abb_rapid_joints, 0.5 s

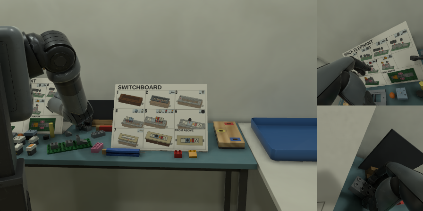R joints 29 17 -16 62 -12 -77 78, 657 -344 777, -1 0 -100, 52 -86 -1, 25, tips 16 28 123, 26 69 124, 6 69 125, -13 40 60. L joints 95 37 -79 82 -114 72 -109, 604 -59 1044, 0 0 -100, -100 0 0, 96, tips 17 13 122, 29 -106 123, 6 -107 125, -18 -107 121. Torso joints 672. Base. Camera -830 -177 1286, 89 -36 -27, -38 -92 -3
T_ROB_R: MoveAbsJ [28.9,17.0,-16.2,62.4,-11.8,-77.1,78.0], vmax, fine, tool0;
T_ROB_R: g_MoveTo 24.9;
T_ROB_R: Set_thumb [16.0,27.5,123.1];
T_ROB_R: Set_index [25.5,68.9,124.5];
T_ROB_R: Set_middle [5.6,69.1,124.7];
T_ROB_R: Set_ring [-13.3,40.3,59.5];
T_ROB_L: MoveAbsJ [94.8,36.6,-79.5,82.4,-114.2,72.5,-109.2], vmax, fine, tool0;
T_ROB_L: g_MoveTo 96.0;
T_ROB_L: Set_thumb [16.8,12.6,122.0];
T_ROB_L: Set_index [29.1,-106.0,123.5];
T_ROB_L: Set_middle [5.6,-106.9,124.6];
T_ROB_L: Set_ring [-18.0,-107.0,121.0];
Set_torso [672.4];
Set_base [0.0,0.0,0.0];

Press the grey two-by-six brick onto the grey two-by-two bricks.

T_ROB_R: MoveAbsJ [19.2,19.6,-16.1,86.5,-9.5,-84.4,66.0], vmax, fine, tool0;
T_ROB_R: g_MoveTo 10.0;
T_ROB_R: Set_thumb [21.6,66.1,105.2];
T_ROB_R: Set_index [23.6,47.2,117.4];
T_ROB_R: Set_middle [5.6,47.2,115.5];
T_ROB_R: Set_ring [-13.3,41.3,57.5];
Set_base [0.1,0.0,0.0];
